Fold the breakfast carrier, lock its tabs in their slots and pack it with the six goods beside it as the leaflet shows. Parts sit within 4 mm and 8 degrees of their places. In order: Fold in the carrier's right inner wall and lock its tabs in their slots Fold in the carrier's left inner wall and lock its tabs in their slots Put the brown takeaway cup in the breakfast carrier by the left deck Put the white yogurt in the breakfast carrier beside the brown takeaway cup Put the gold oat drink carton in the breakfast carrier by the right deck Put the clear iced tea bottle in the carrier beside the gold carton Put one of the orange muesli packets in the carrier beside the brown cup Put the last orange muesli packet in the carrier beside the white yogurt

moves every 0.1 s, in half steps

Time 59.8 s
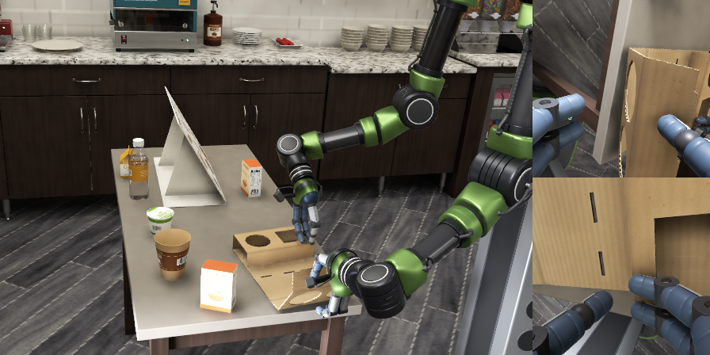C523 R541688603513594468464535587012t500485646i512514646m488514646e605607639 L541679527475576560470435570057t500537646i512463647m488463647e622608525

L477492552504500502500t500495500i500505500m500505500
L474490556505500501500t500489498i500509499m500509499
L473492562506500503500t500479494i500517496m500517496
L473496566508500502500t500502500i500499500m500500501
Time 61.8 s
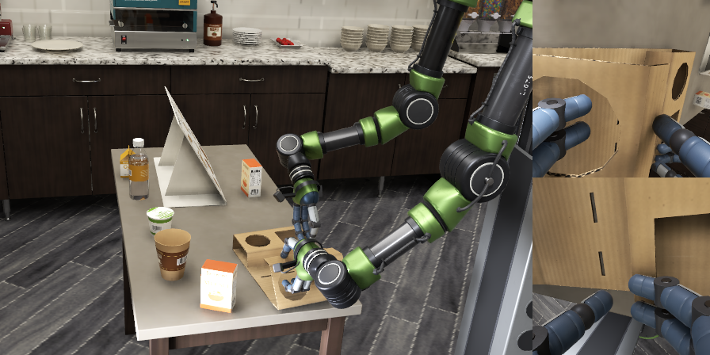C523 R541688603513594468464535587012t500485646i512514646m488514646e605607639 L526688562470564571475423559047t500533646i512469646m488469646e607605525

Li500501500m500501500
Lt500499500i500505500m500505500
hold
Li500505500m500505500
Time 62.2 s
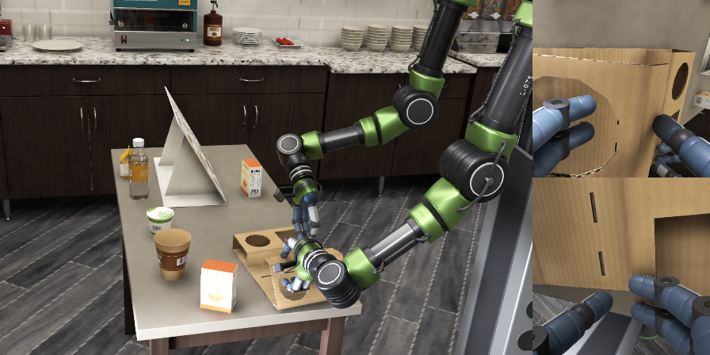C523 R541688603513594468464535587012t500485646i512514646m488514646e605607639 L526688562470564571475423559043t500533646i512473646m488473646e607605525

Li500505500m500505500
Li500505500m500504500
Li500505500m500504500
Li500505500m500504500
Li500505500m500504500
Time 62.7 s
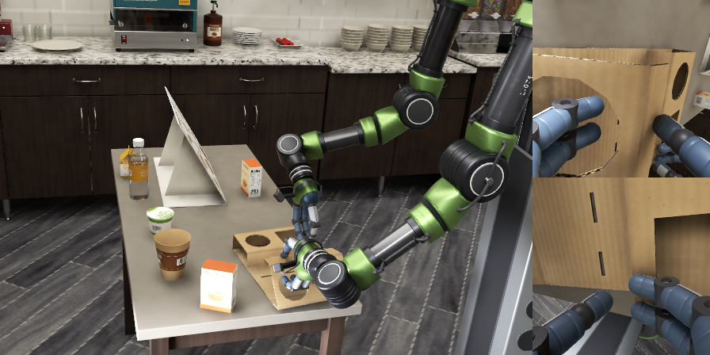C523 R541688603513594468464535587012t500485646i512514646m488514646e605607639 L526688562470564571475423559038t500533646i512479646m488478646e607605525

Li500505500m500504500
Li500505500m500504500
Li500505500m500504500
Li500505500m500504500
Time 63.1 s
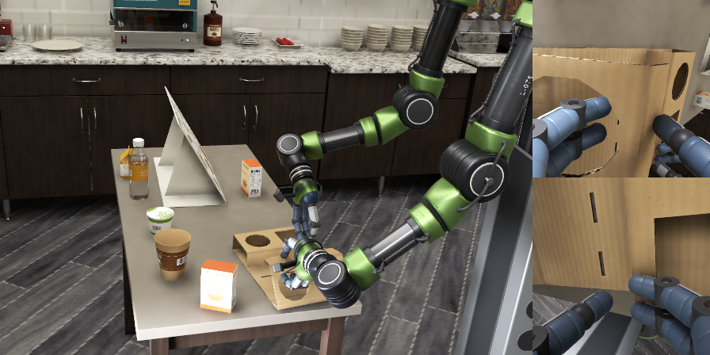C523 R541688603513594468464535587012t500485646i512514646m488514646e605607639 L526688562470564571475423559033t500533646i512484646m488482646e607605525

Li500505500m500504500
Li500505500m500504500
Li500505500m500504500
Li500505500m500504500
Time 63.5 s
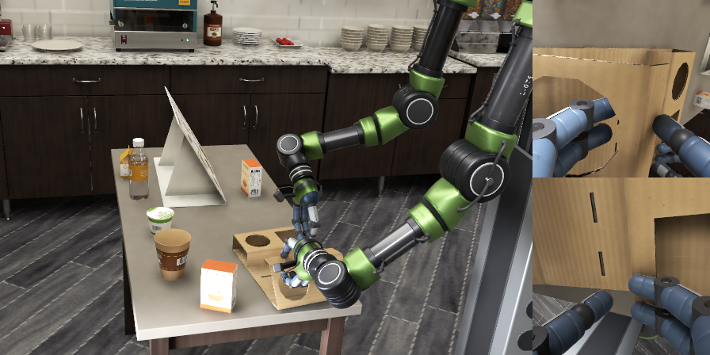C523 R541688603513594468464535587012t500485646i512514646m488514646e605607639 L526688562470564571475423559028t500533646i512490647m488487646e607605525

Li500505500m500504500
Lt500499500i500505500m500505500
Lm500505500
Li500502500m500505500
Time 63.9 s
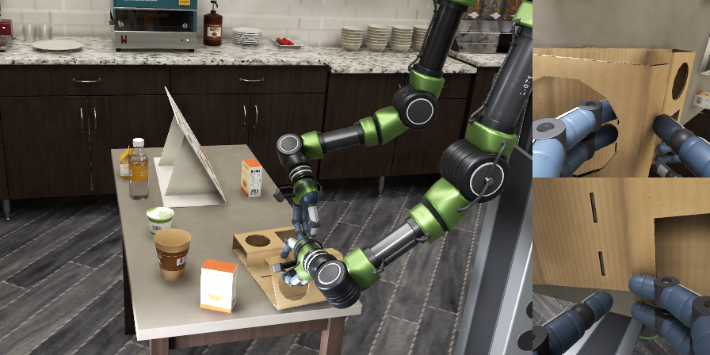C523 R541688603513594468464535587012t500485646i512514646m488514646e605607639 L526688562470564571475423559023t500533646i512495647m488491646e607605525

Lt500498500m500501500
Lt500493498i500504498m500502498
hold
Lt500493499m500502499
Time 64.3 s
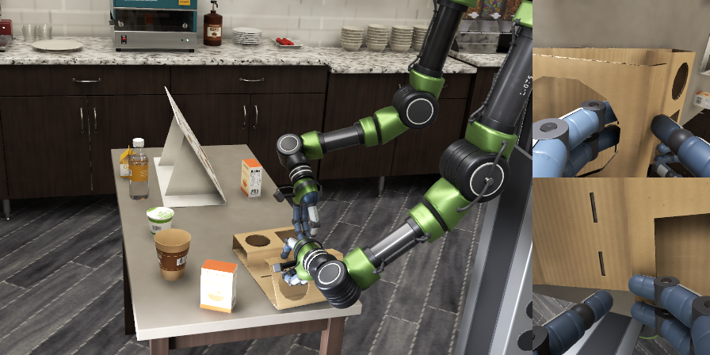C523 R541688603513594468464535587012t500485646i512514646m488514646e605607639 L526688562470564571475423559017t500531645i512498645m488495645e607605525

Lt500495499i500502499
Ri500534505 Li500501500
Lt500496499i500502500m500502500
Lt500495500
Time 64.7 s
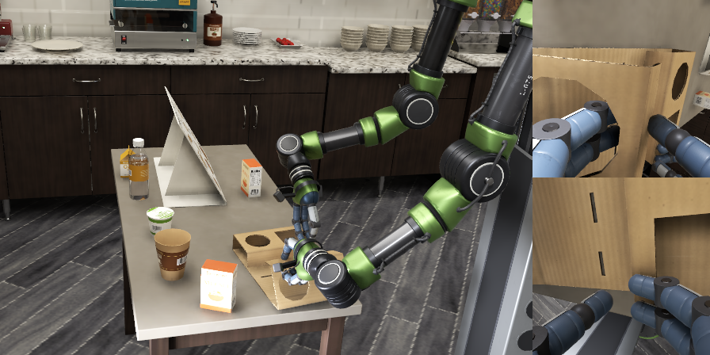C523 R541688603513594468464535587012t500485646i512514646m488514646e605607639 L526688562470564571475423559014t500528645i512500645m488496645e607605525

Lt500494499i500503499m500503499
Lt500493499i500503499m500503499
Lt500492498i500504499m500504499
Lt500492498i500504499m500504499
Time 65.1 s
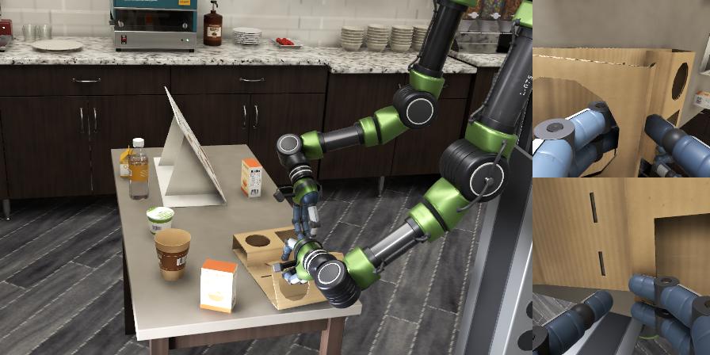C523 R541688603513594468464535587012t500485646i512514646m488514646e605607639 L526688562470564571475423559007t500525645i512503644m488499644e607605525

Lt500492498i500504499m500504499
Lt500492498i500504499m500504499
Lt500491498i500504499m500504499
Lt500490498i500504498m500504499
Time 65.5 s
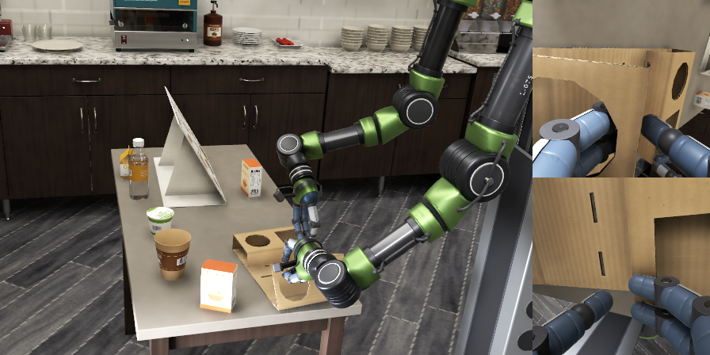C523 R541688603513594468464535587012t500485646i512514646m488514646e605607639 L526688562470564571475423559001t500522644i512506644m488503643e607605525

Lt500490497i500505497m500504498
Lt500489496i500506496m500504498
Lt500488496i500507496m500505498
Lt500488496i500508496
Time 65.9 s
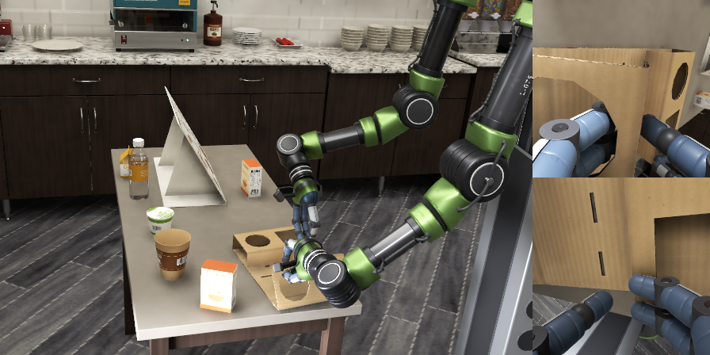C523 R541688603513594468464535587012t500485646i512514646m488514646e605607639 L526688562470564571475423559000t500521644i512505644m488505643e607605525

Lt500487495i500508495m500506497
Lt500486495i500509495
Li500510494m500507496
Lt500485494
Lt500484494i500511494m500508496
Lt500483493i500511493
L496502509494500497500
L492500518485500495500t500482493i500512493m500509495
L487498530475500489500t500481493i500513492m500510494
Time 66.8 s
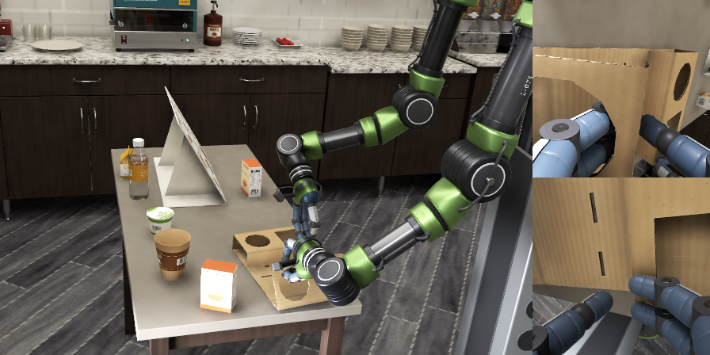C523 R541688603513594468464535587013t500485646i512514646m488514646e605607639 L526688563471567569474426562000t500520643i512505644m488505643e609606525

L483496539467500487500
Ri500533505 L481498543462500485500t500481492i500516490m500513492
Rm500535505 L483500542459500484500t500481492i500518489m500515491
L485504538458500483500
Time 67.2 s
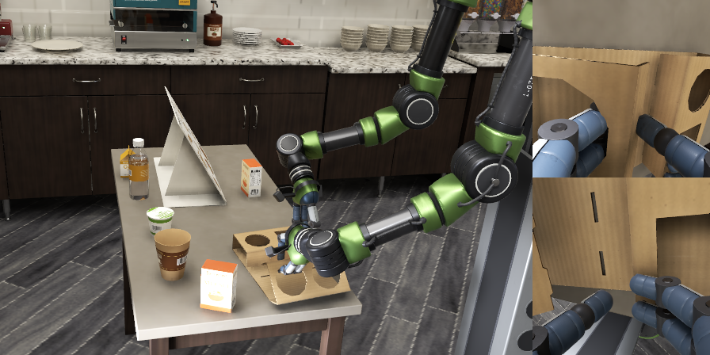C523 R541688603513594468464534587013t500485646i512515646m488515646e605607639 L523689568478582553468442575000t500519643i512504645m488504644e613607528

L486506536458500483500t500480491i500519487m500516489
Rm500534505 L487510533458500483500
Ri500532505 L487512530458502483500t500479491i500520487m500517489
L487514530458502483500t500478490i500520487m500518489
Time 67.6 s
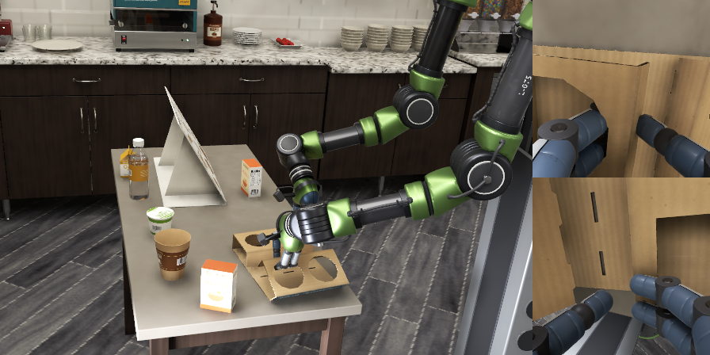C523 R541688603513594468464534587013t500485646i512515646m488515646e605607639 L522691572487594532463465586000t500518643i512504644m488504644e612606531

Ri500531505 L489516529458500483500i500521486
Rm500533505 L489520529456500484500
L491522528456500484500
L490520527461500483500
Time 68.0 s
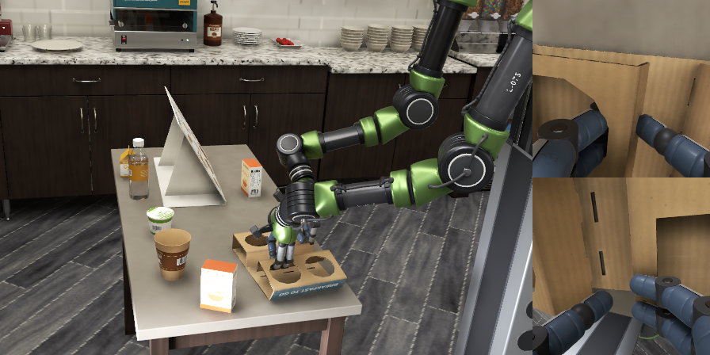C523 R541688603513594468464534587013t500485646i512515646m488515646e605607639 L520694575495599511461488591000t500518643i512504644m488504644e605605535

L492516523466500485500
L494510517476500491500m500519488
Ri500530505
Rm500533505 L498502508494502497500
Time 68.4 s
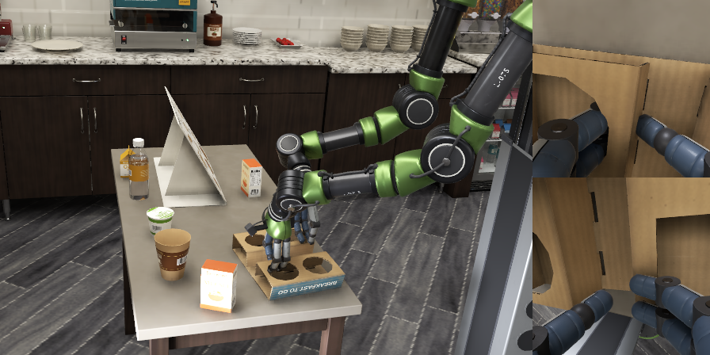C523 R541688603513594468464534587013t500485646i512515646m488515646e606607639 L519696577502600493461507592000t500518643i512504644m488504644e598602539

Ri500530506m500532505
hold
hold
Ri500529506 L500500507490500494500
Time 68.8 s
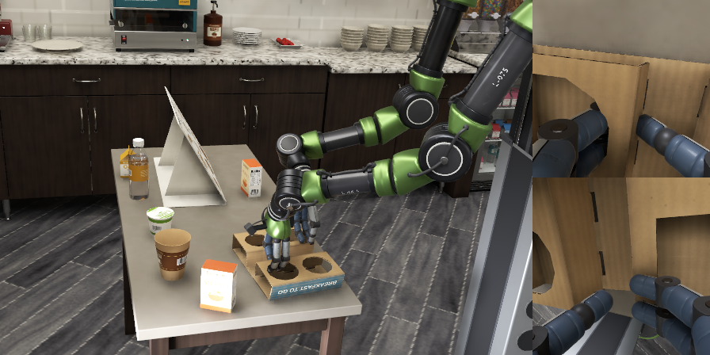C523 R541688603513594468464534587013t500485646i512515646m488515646e605607639 L519697577503600493462508592000t500518643i512504644m488504644e597602540

L499500510479500491500
L498498513472500488500i500522485
L496498514472500488500
Rm500531506 L497498511479500491500
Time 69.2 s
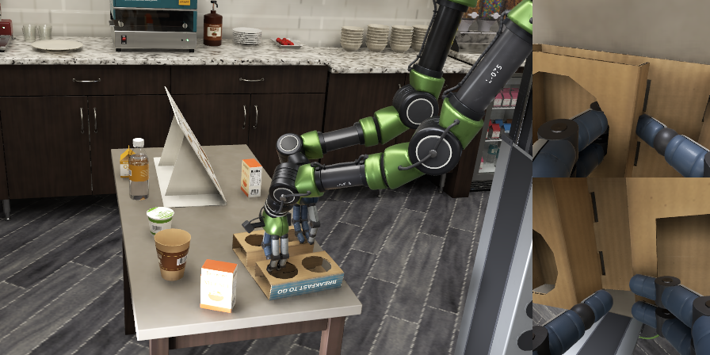C523 R541688603513594468464534587013t500485646i512515646m488515646e606607639 L519697578508598481462521590000t500518643i512504644m488504644e592600544

hold
Ri500529506
L500498504
Rm500532505
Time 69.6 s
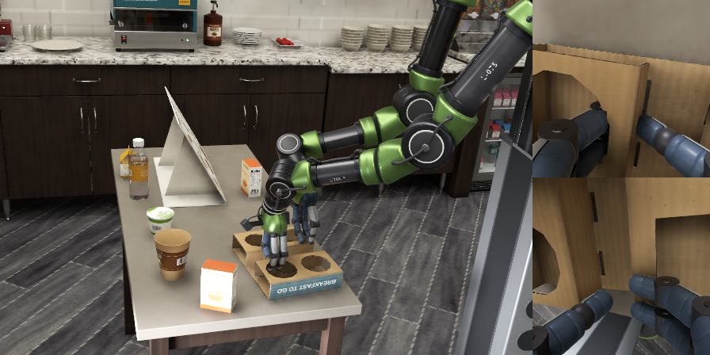C523 R541688603513594468464534587013t500485646i512515647m488514647e605607639 L519696578509597476462526589000t500518643i512504644m488504644e590598545

hold
L500500507495500496500
L499504510490500494500
L497504511487500494500
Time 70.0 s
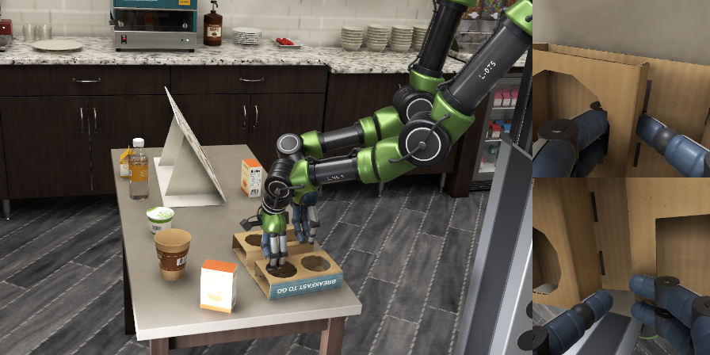C523 R541688603513594468464534587013t500485646i512515647m488514647e605607639 L519697578511596473462529588000t500518643i512504644m488504644e589598546

L499504510m500520487
L500502507496502498500
L500504507502502499500
L500504507503500501500
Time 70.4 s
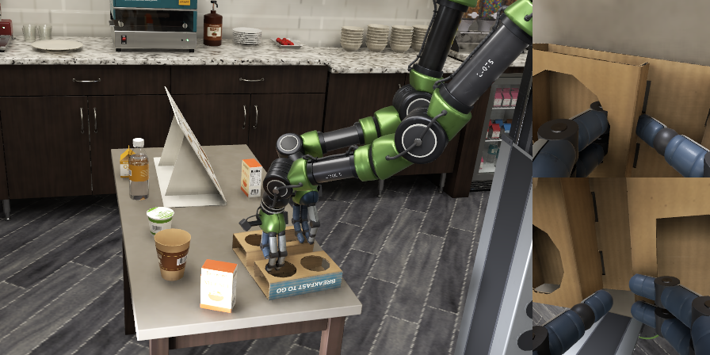C523 R541688603513594468464534587013t500485646i512515647m488515647e605607639 L519697579511595472463530588000t500518643i512504644m488504644e587596548

L500502507504500500500
L500502507504500500500
L500502507505500501500
L501504506505500501500
